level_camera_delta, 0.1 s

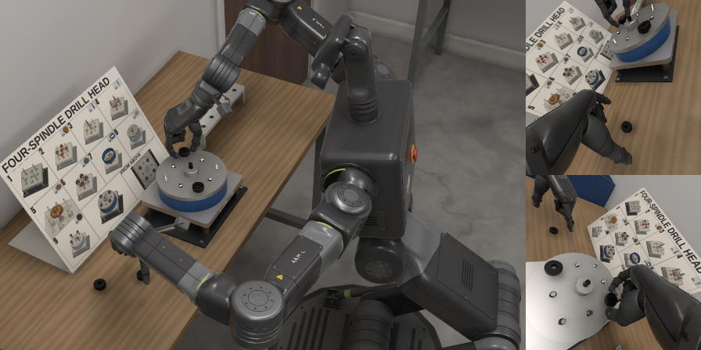R -193 1257 1425, 0 100 -1, -96 0 -29, 18, tips 9 24 124, 21 69 125, 7 45 69, -10 42 62, -22 41 56. L -273 1323 1138, 0 100 0, 32 0 -95, 72, tips 15 12 123, 15 -106 124, 6 -44 74, -10 -40 66, -21 -39 60. Camera 1391, 0 68 73, 100 0 0

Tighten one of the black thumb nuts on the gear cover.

R500500500500500500489t488509500i511492500m500500499r500500500l500500500 L500500500500500500499t500500500i500500500m500500500l500500500
